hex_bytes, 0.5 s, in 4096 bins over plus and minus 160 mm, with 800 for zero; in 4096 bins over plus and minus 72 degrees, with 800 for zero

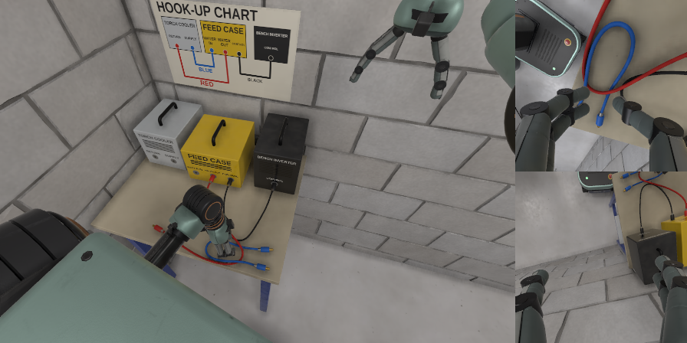R 267 233 425, 0 100 -1, -88 0 47, 126, tips 0 -75 146, 12 74 147, -12 74 147. L -90 690 292, 16 99 1, -8 0 100, 27, tips 0 23 145, 12 -22 146, -12 -22 147. Base. Camera 1603, 0 77 64, 100 0 0

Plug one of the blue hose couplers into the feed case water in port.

8147FC7F78008008000008008008008008008008008008008067F67FB800800800C8780080080080080080080080080068F95968D
